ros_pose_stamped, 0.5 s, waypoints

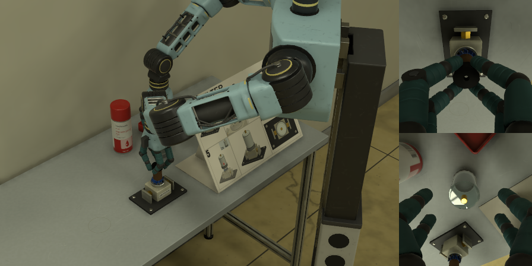R 469 -212 944, 0 0 -100, -94 -33 0, 78, tips 19 -47 131, 19 47 131, -19 48 131, -19 -48 131. L 433 -6 936, 0 0 -100, -81 58 0, 8, tips 19 13 130, 19 -11 130, -19 -10 131, -19 12 130. Base. Camera 48 1472 2161, 14 -80 -59, -98 -18 1
right_pose: {position: {x: 0.4694, y: -0.2124, z: 0.9442}, orientation: {x: 0.815, y: -0.579, z: -0.002, w: 0.001}}
right_gripper: {position: 0.0778}
right_thumb: {thumb_x: 0.0190, thumb_y: -0.0470, thumb_z: 0.1311}
right_index: {index_x: 0.0186, index_y: 0.0469, index_z: 0.1311}
right_middle: {middle_x: -0.0186, middle_y: 0.0475, middle_z: 0.1311}
right_ring: {ring_x: -0.0186, ring_y: -0.0484, ring_z: 0.1306}
left_pose: {position: {x: 0.4325, y: -0.0064, z: 0.9362}, orientation: {x: 0.456, y: -0.890, z: -0.001, w: 0.001}}
left_gripper: {position: 0.0080}
left_thumb: {thumb_x: 0.0190, thumb_y: 0.0134, thumb_z: 0.1297}
left_index: {index_x: 0.0186, index_y: -0.0109, index_z: 0.1297}
left_middle: {middle_x: -0.0186, middle_y: -0.0103, middle_z: 0.1306}
left_ring: {ring_x: -0.0186, ring_y: 0.0117, ring_z: 0.1304}
base: {forward: 0.0000, left: 0.0000, turn_left: 0.000}

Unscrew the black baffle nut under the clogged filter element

right_pose: {position: {x: 0.4691, y: -0.2124, z: 0.9444}, orientation: {x: 0.815, y: -0.579, z: -0.002, w: 0.000}}
right_thumb: {thumb_x: 0.0191, thumb_y: -0.0470, thumb_z: 0.1312}
right_index: {index_x: 0.0186, index_y: 0.0472, index_z: 0.1311}
right_middle: {middle_x: -0.0186, middle_y: 0.0480, middle_z: 0.1309}
right_ring: {ring_x: -0.0186, ring_y: -0.0480, ring_z: 0.1307}
left_pose: {position: {x: 0.4318, y: -0.0061, z: 0.9371}, orientation: {x: 0.904, y: -0.427, z: 0.001, w: 0.000}}
left_gripper: {position: 0.0000}
left_thumb: {thumb_x: 0.0191, thumb_y: 0.0072, thumb_z: 0.1277}
left_index: {index_x: 0.0186, index_y: -0.0013, index_z: 0.1264}
left_middle: {middle_x: -0.0186, middle_y: 0.0013, middle_z: 0.1261}
left_ring: {ring_x: -0.0186, ring_y: 0.0001, ring_z: 0.1259}
